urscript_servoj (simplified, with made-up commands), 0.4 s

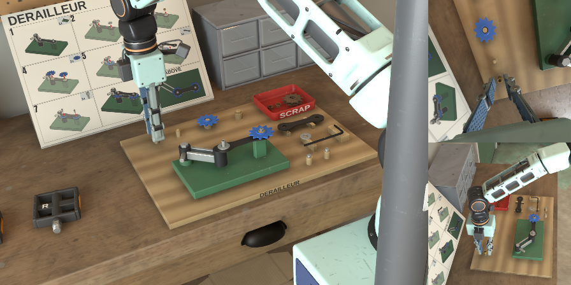R joints -19 51 -2 68 2 61 107, 624 198 928, 0 0 -100, -100 0 0, 25. Torso joints 375. Base. Camera -425 452 1555, 79 -29 -53, -40 -91 -9
servoj([-0.3402, 0.8974, -0.0353, 1.1787, 0.0336, 1.0642, 1.8734])
rq_move(209)
set_torso([0.375])
set_base([0.000, 0.000, 0.0000])

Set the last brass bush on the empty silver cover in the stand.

rq_move(239)
set_base([0.000, 0.000, -0.0003])
